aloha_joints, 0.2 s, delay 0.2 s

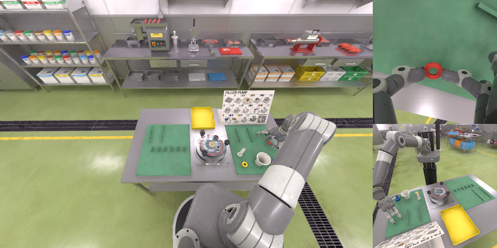R joints 17 68 -3 64 -8 55 -82, 720 -214 29, 2 2 -100, 70 71 3, 25, tips 0 -28 158, 30 100 174, 0 20 160, -30 100 174. Torso joints 906. Base. Camera 8 187 911, 55 25 -80, 41 -91 0
[0.294, 1.192, -0.059, 1.123, -0.136, 0.952, -1.438, 0.16, 0.000, -0.028, 0.158, 0.030, 0.100, 0.174, 0.000, 0.020, 0.160, -0.030, 0.100, 0.174, 0.906, 0.000, 0.000, 0.000]

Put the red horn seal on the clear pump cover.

[0.293, 1.178, -0.060, 1.129, -0.139, 0.961, -1.439, 0.07, 0.000, -0.024, 0.156, 0.030, 0.100, 0.174, 0.000, 0.016, 0.158, -0.030, 0.100, 0.174, 0.906, 0.000, 0.000, 0.000]
